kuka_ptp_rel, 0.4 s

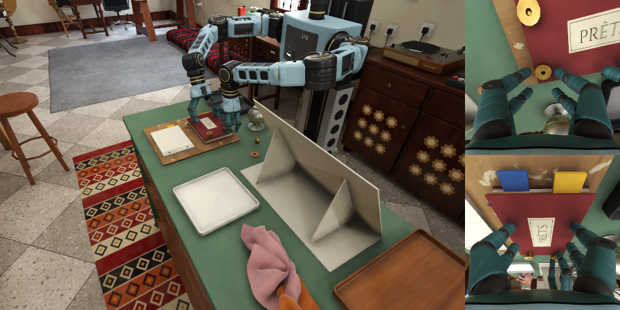R joints 91 25 -102 76 -69 62 42, 539 -25 56, -2 40 -91, -100 -4 0, 80, tips 18 -48 131, 19 48 131, -19 48 131, -19 -48 131. L joints 96 28 -104 93 -86 78 -37, 482 85 53, 0 -1 -100, -19 -98 0, 33, tips 19 25 131, 19 -25 131, -19 -24 131, -19 24 131. Torso joints 624. Base. Camera 890 887 621, -36 -70 -62, -89 46 0

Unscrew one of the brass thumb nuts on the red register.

R: PTP_REL {A1 -0.07, A2 -0.05, A3 -0.02, A4 -0.10, A5 0.00, A6 -0.04, A7 -0.06}
R: GRIP(82.3)
R: SET_thumb({thumb_x -0.3, thumb_y 0.8, thumb_z 0.9})
L: PTP_REL {A1 -1.18, A2 0.35, A3 0.80, A4 -3.12, A5 -0.33, A6 0.41, A7 -54.32}
